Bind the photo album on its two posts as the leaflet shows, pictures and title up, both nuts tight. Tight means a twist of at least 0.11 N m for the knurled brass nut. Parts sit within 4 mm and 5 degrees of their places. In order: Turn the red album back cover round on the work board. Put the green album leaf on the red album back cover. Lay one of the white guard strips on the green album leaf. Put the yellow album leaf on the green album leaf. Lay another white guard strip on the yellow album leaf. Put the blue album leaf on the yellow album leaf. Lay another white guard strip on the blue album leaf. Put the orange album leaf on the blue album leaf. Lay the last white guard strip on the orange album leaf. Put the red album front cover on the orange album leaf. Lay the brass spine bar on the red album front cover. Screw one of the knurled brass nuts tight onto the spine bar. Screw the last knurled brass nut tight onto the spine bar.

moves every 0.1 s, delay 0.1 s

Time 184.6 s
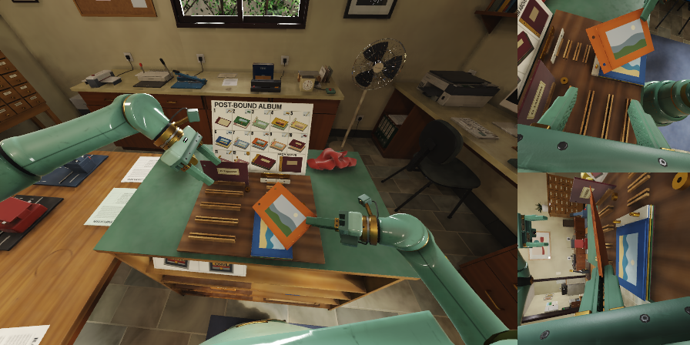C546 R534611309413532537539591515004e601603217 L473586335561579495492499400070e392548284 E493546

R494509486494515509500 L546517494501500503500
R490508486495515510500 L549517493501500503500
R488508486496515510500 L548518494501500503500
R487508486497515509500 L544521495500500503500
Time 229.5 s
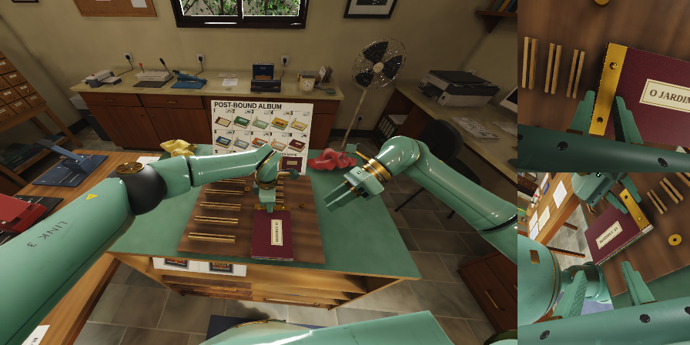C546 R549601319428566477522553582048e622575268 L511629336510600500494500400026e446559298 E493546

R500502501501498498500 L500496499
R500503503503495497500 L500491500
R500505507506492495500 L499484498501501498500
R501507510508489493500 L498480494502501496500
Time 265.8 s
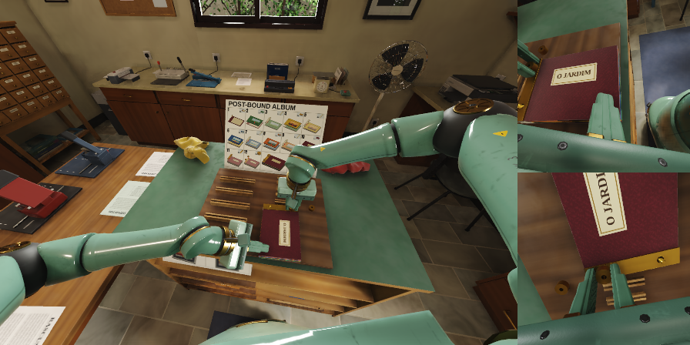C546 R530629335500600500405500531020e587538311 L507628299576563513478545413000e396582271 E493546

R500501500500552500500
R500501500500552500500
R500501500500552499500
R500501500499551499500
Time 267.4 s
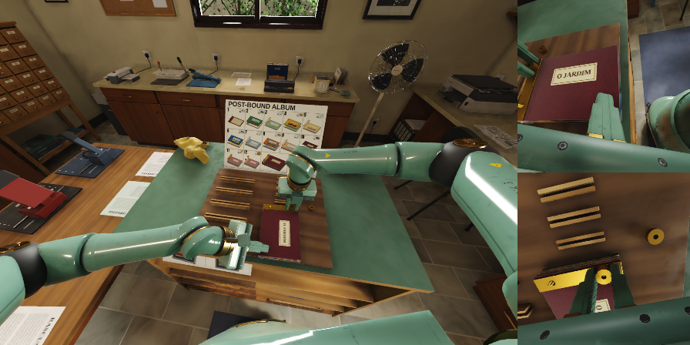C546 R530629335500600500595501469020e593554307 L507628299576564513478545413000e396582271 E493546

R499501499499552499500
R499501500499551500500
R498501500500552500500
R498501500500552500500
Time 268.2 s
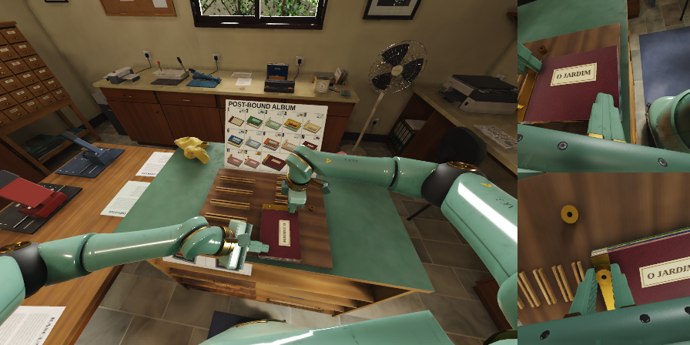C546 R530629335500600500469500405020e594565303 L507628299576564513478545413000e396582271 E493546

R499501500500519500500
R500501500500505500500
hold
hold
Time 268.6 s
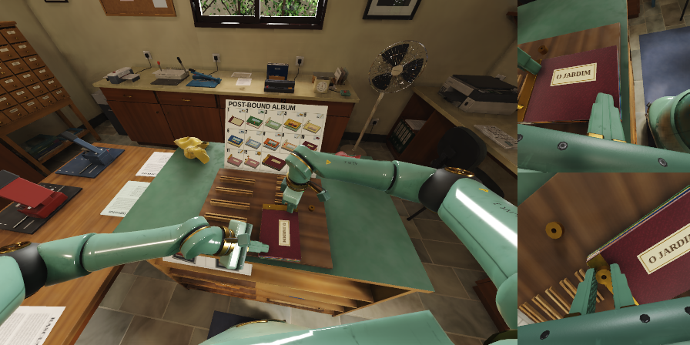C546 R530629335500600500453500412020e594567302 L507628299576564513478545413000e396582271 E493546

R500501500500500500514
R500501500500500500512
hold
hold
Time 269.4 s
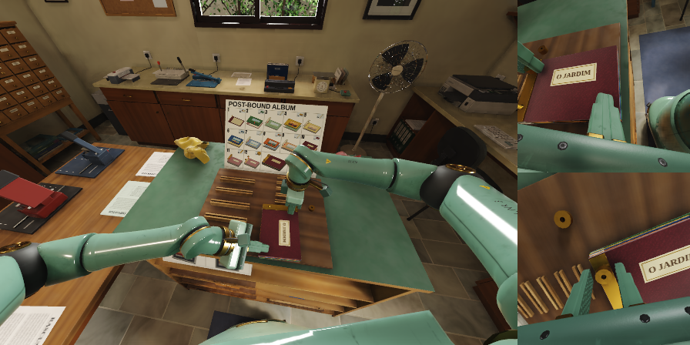C546 R530629335500600500493500400032e593564304 L507628299576564513478545413000e396582271 E493546

R500500500500448501500
R500501499500448501500e500483506
R500501499500448500500
R500501500500448500500
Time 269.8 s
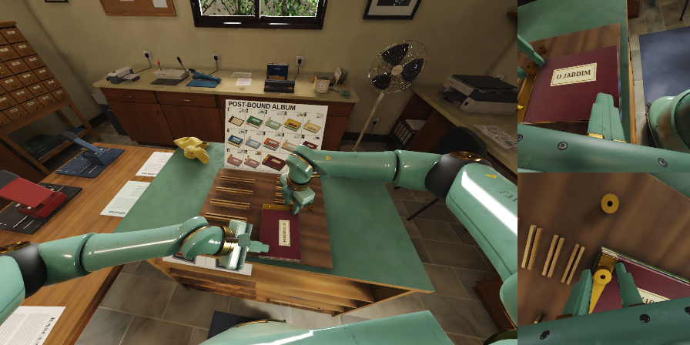C546 R530629335500600500566500425032e593557306 L507627299576564513478545413000e396582271 E493546

R500501500500448501500
R500501500500448501500
R500500500500449500500
R500501500500449500500
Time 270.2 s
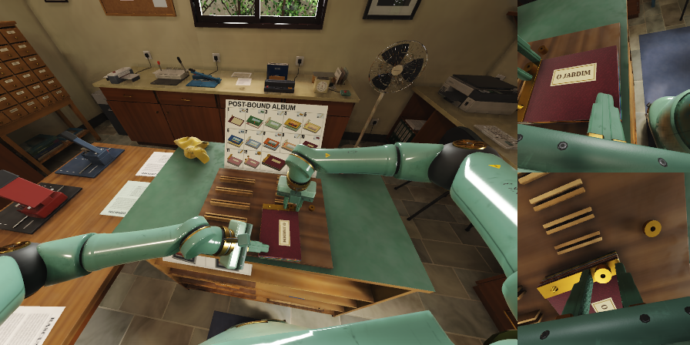C546 R530629335500600500600500493032e592553307 L507627299576564513478545413000e396582271 E493546

R500501500500448501500
R500501500500448501500
R500501499500448501500
R500501500500448500500
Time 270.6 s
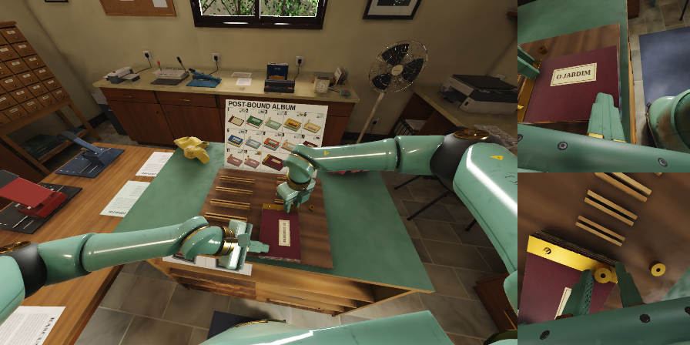C546 R530629335500600499575501566032e591548309 L507627299576563513478545413000e396582271 E493546

R500500500501448500500
R500501500500449501500
R500501500500449501500
R500501500500448500500
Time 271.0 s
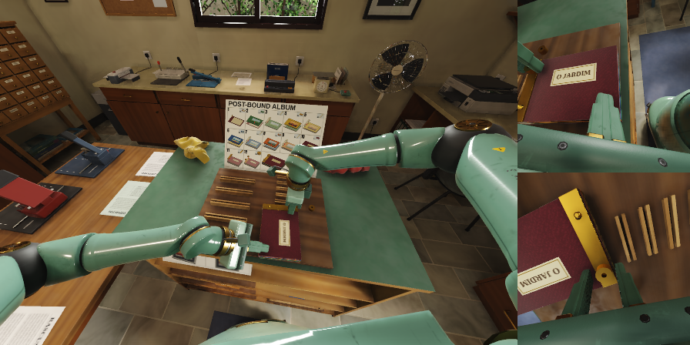C546 R530629335500600500507500600032e590544310 L507627299576563513478545413000e396582271 E493546

R500501499500448500500
R500501500500448501500
R501500500500448501500
R501501500500449500500
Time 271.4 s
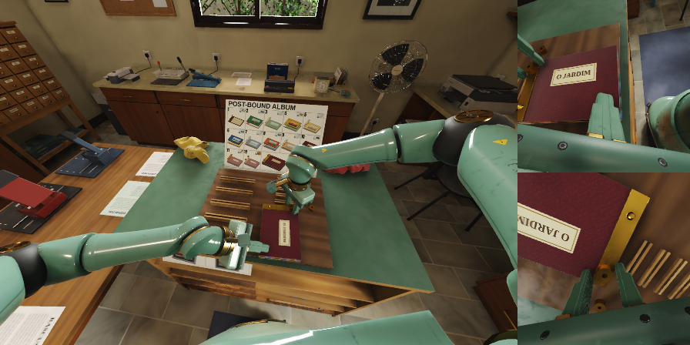C546 R530629335500600500434500575032e588540310 L507627299576563513478545413000e396582271 E493546

R500501500500460500500
R500501500500481500500
R500501500
hold
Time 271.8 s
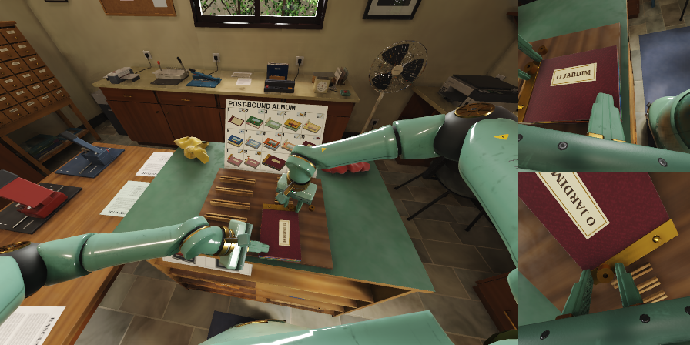C546 R530629335500600500412500547032e587539311 L507627299576564513478545413000e396582271 E493546

R500501500500500500500
hold
hold
R500501500500500500468
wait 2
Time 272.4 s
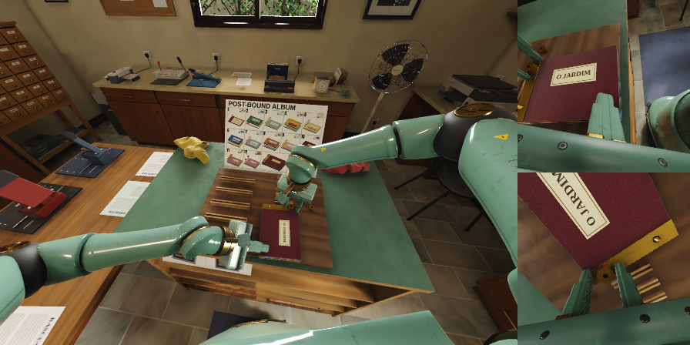C546 R530629335500600500412500547020e587539311 L507627299576563513478545413000e396582271 E493546

hold
R500501500500512500500
R500501500500533500500
R500501500500547499500
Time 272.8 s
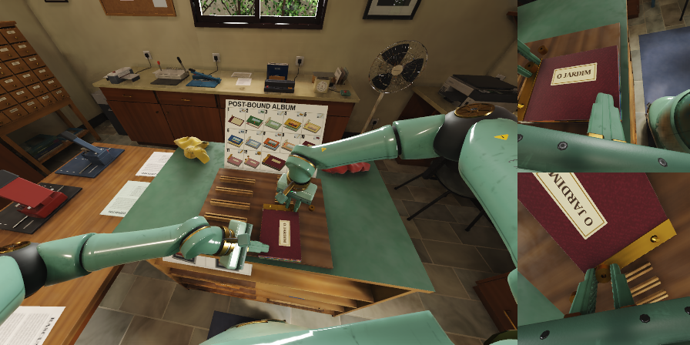C546 R530629335500600500419500559020e588540311 L507627299576563513478545413000e396582271 E493546

R500501500500551499500
R499501500500552500500e502503499
R499501500500552500500
R499501500500552500500
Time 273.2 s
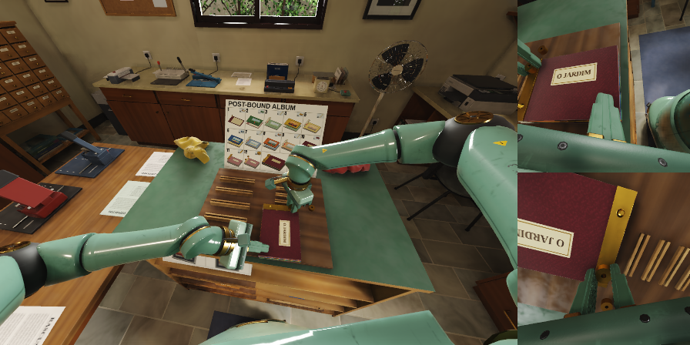C546 R530629335500600500483500599020e589543310 L507628299576564513478545413000e396582271 E493546

R500501500499552500500
R500501500499552500500
R500501500500552500500
R500501500500552500500
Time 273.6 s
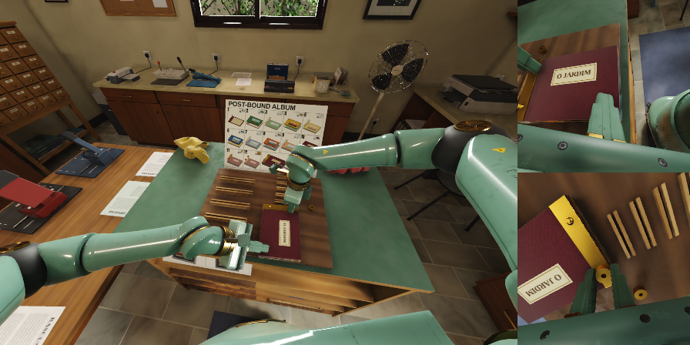C546 R530629335500600500557500582020e591547309 L507628299576564513478545413000e396582271 E493546

R499501500500552500500
R499501500500552499500
R499501500499552500500
R500501500499551500500
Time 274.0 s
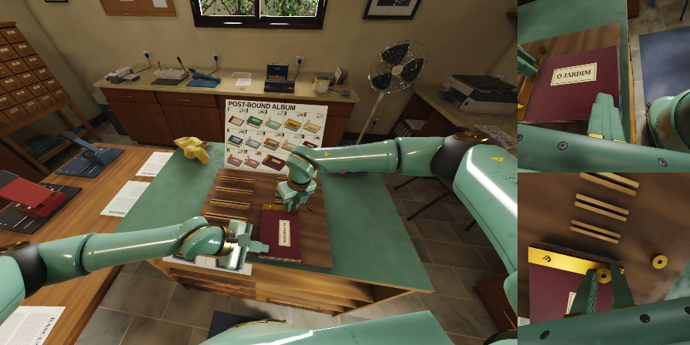C546 R530629335500600500599500517020e592552307 L507628299576564513478545413000e396582271 E493546

R500501500500552500500
R500501500500552500500
R500501500500552499500
R500501500499552500500
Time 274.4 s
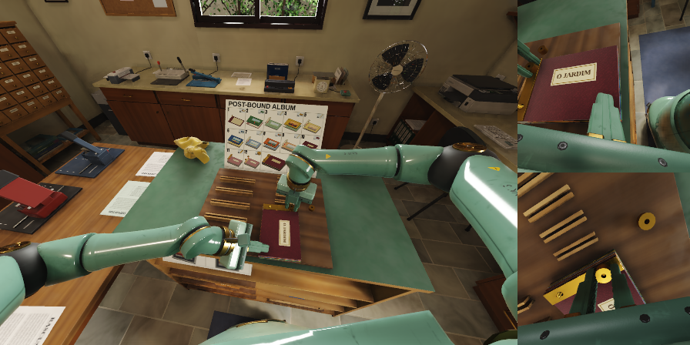C546 R530629335500600500582500443021e593557306 L507628299576564513478545413000e396582271 E493546

R499501500500553500500
R500501500500553500500
R499501500500553500500
R500501500500541500500
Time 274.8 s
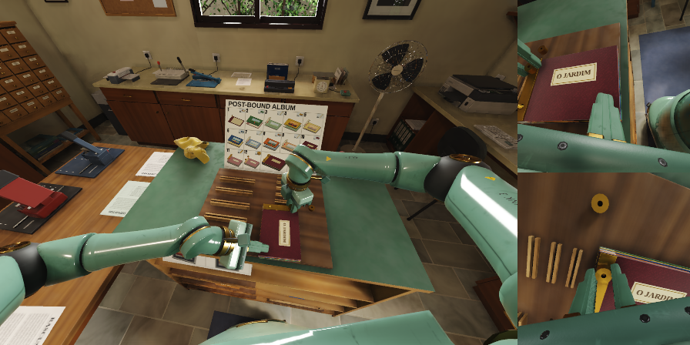C546 R530629335500600500518500402021e594562304 L507628299576564513478545413000e396582271 E493546

R500502500500520500500
hold
hold
R500502500499501499527
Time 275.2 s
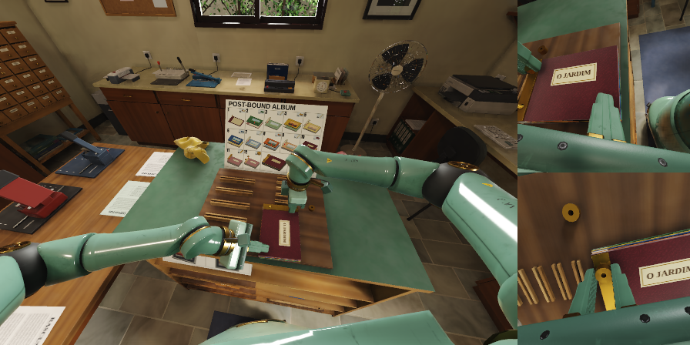C546 R530629335500600501491501400021e594564303 L507628299576564513478545413000e396582271 E493546

hold
R500501500500500500500
Re502494501
R500501500500496500500
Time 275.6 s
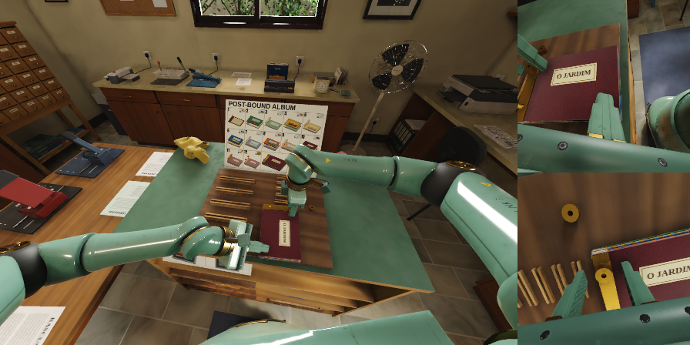C546 R530629335500600500490500400048e594563304 L507628299576564513478545413000e396582271 E493546

R500500500500478500500
R500500500500459501500
R500499500500450501500
R500499500500448500500
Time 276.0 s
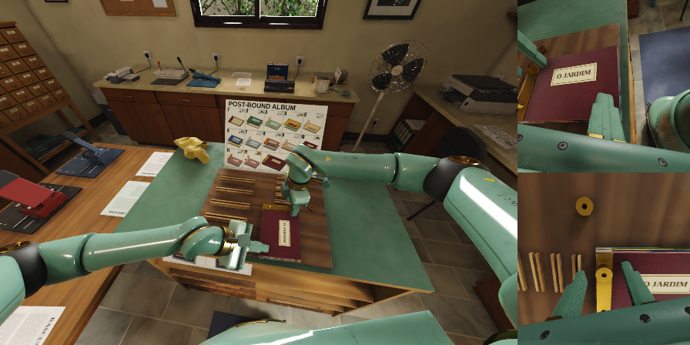C546 R530629335500600500532500405048e594559305 L507628299576564513478545413000e396582271 E493546

R500499500500448500500
R500500500500448501500
R500500500500448501500
R500499500501448500500
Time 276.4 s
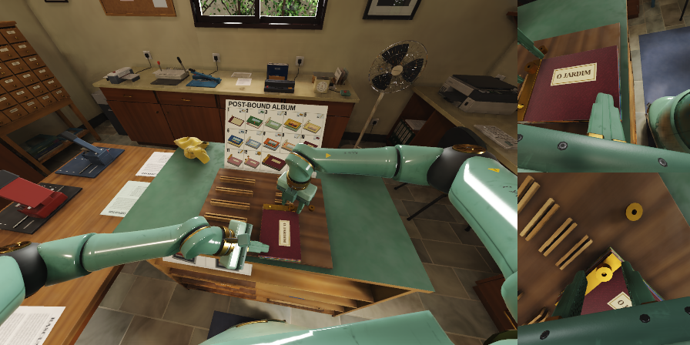C546 R530628335500600500590500456048e593554307 L507628299576563513478545413000e396582271 E493546

R500499500501448500500
R500499500500448500500
R500499500500448501500
R500499500500448501500
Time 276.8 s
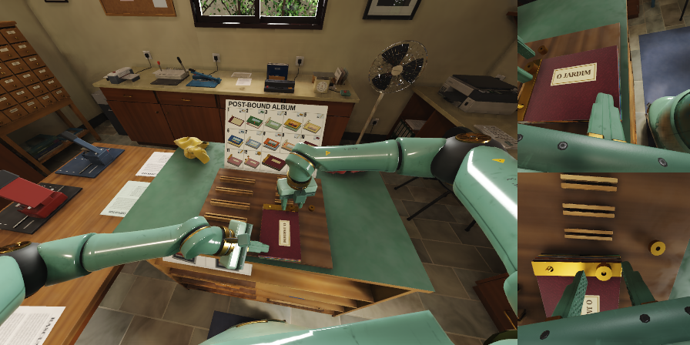C546 R530627335500600500595500532048e592549308 L507628299576563513478545413000e396582271 E493546

R500500499500448500500
R500499500500448500500
R500499500500448500500
R501499500500448500500
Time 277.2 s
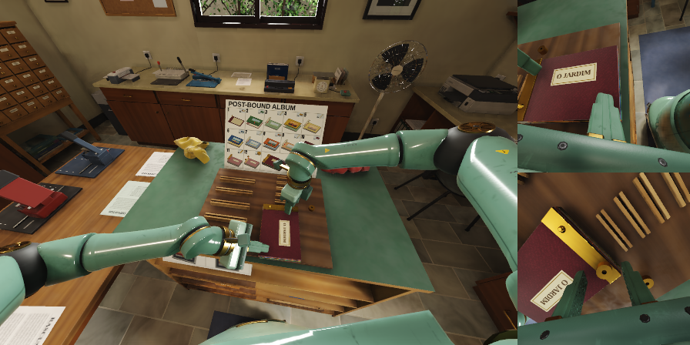C546 R530626335500600500543500590048e591544309 L507628299576563513478545413000e396582271 E493546

R500499500500448500500
R500500500499448500500
R500500500499448501500
R500499500500448501500
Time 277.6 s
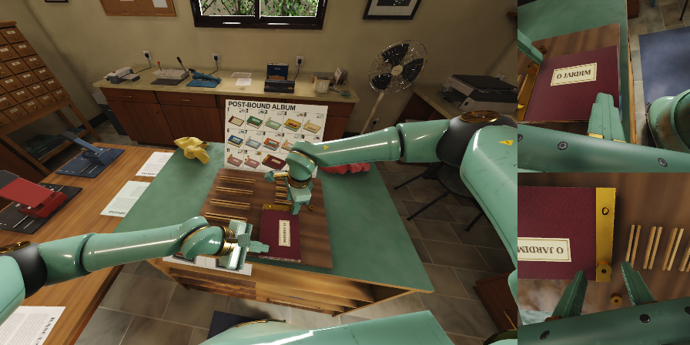C546 R530626335500600500466501594048e589540310 L507628299576563513478545413000e396582271 E493546

R500499500500448500500
R501499500500451500500
R505496501500467500500
R509493502500484500500
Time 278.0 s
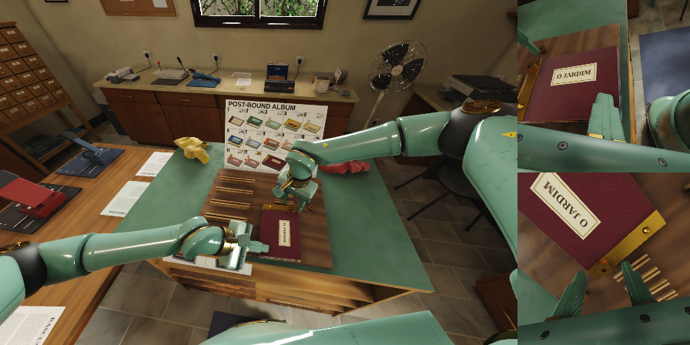C546 R530625335500600500412500547048e589536310 L507628299576563513478545413000e396582271 E493546

R518492503500489500500
R526493505500487500500
R529495506500484500500
R529500506499483500500
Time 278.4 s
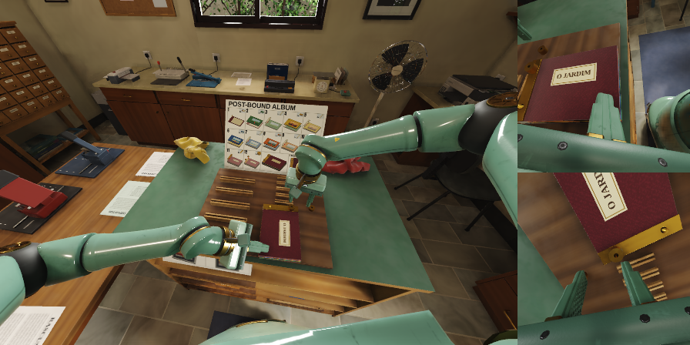C546 R539621337500600500404500528048e596533307 L507628299576564513478545413000e396582271 E493546

R526507505499485500500
R521513504500489500500
R514514503500493500500
R507512502500496500500
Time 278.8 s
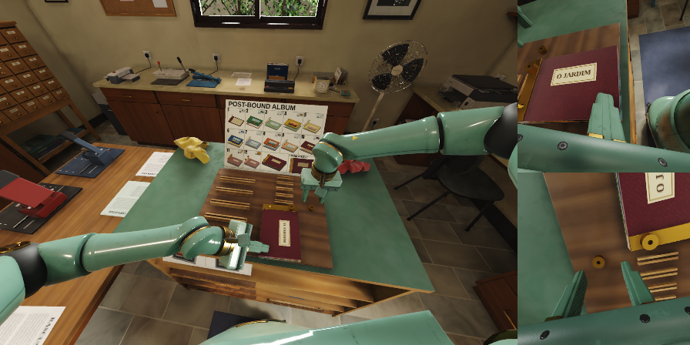C546 R549624339500600500400500508048e601534304 L507628299576564513478545413000e396582271 E493546

R502508500
hold
R500501500
hold
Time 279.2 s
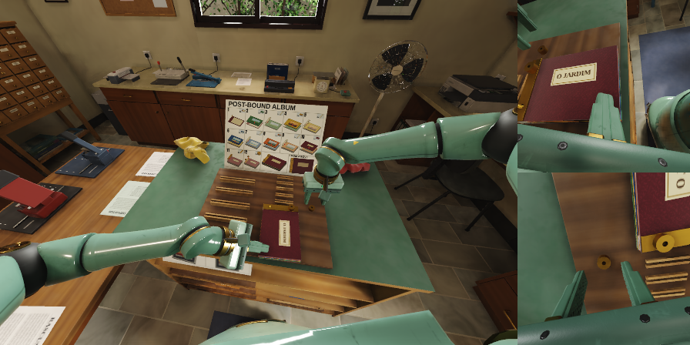C546 R550626339500600500400500506048e601535304 L507628299576564513478545413000e396582271 E493546

R500501500500500500486
R500504501
R500508501
R500513501
R500517501501500500500
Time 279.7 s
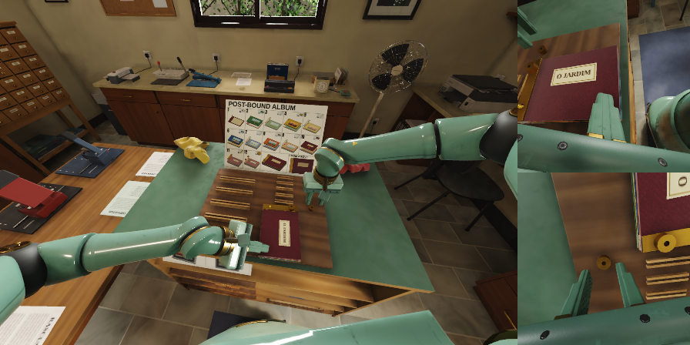C546 R550629339500600500400500506034e600537305 L507628299576564513478545413000e396582271 E493546

R500518501
R500516500
R500512500e495501503
R500508500e497499502
